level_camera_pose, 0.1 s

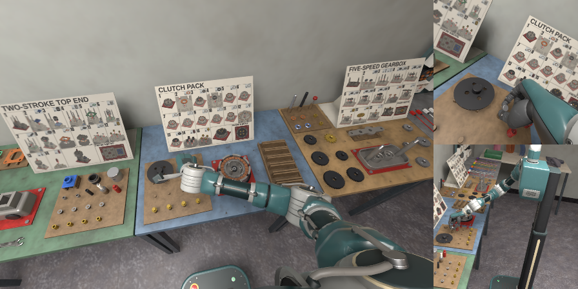R -153 671 369, -26 96 10, -17 -15 97, 0, tips 15 35 124, 16 57 125, 7 44 65, -10 42 59, -22 41 53. Base. Head -11 53. Camera 1527, 0 80 60, 100 0 0
R462668342474596510483485597000t500500500i500500500m500500500r500500500l500500500 B500500500 E500500

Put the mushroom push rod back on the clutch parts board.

R462669342474596510483485597000t501505499i500496499l501500500
